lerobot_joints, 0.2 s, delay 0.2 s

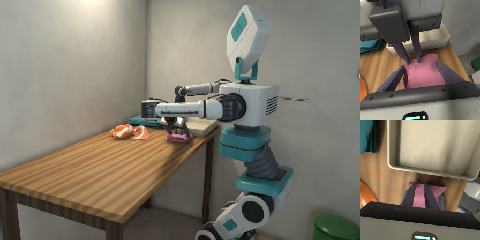R joints 94 25 -97 85 -86 84 137, 509 -103 826, 1 1 -100, -98 -21 -1, 27. L joints 85 29 -99 98 -83 36 -17, 483 -75 825, 13 -70 -71, -98 -18 0, 108. Torso joints 264. Base. Camera -400 1242 1290, 54 -81 -23, -82 -56 4
{"right_j1.pos": 94.4, "right_j2.pos": 24.9, "right_j3.pos": -97.2, "right_j4.pos": 84.9, "right_j5.pos": -85.6, "right_j6.pos": 84.3, "right_j7.pos": 137.3, "right_grip.pos": 21, "left_j1.pos": 85.4, "left_j2.pos": 29.0, "left_j3.pos": -98.8, "left_j4.pos": 97.7, "left_j5.pos": -83.1, "left_j6.pos": 35.7, "left_j7.pos": -17.1, "left_grip.pos": 84, "t1.pos": 264.2, "forward.pos": 0.0, "left.pos": 0.0, "turn_left.pos": 0.0}

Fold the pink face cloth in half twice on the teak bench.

{"right_j1.pos": 94.4, "right_j2.pos": 25.6, "right_j3.pos": -97.3, "right_j4.pos": 86.6, "right_j5.pos": -85.5, "right_j6.pos": 84.6, "right_j7.pos": 138.2, "right_grip.pos": 32, "left_j1.pos": 85.5, "left_j2.pos": 28.9, "left_j3.pos": -99.0, "left_j4.pos": 97.8, "left_j5.pos": -83.4, "left_j6.pos": 35.8, "left_j7.pos": -17.1, "left_grip.pos": 84, "t1.pos": 264.0, "forward.pos": 0.0, "left.pos": 0.0, "turn_left.pos": 0.0}
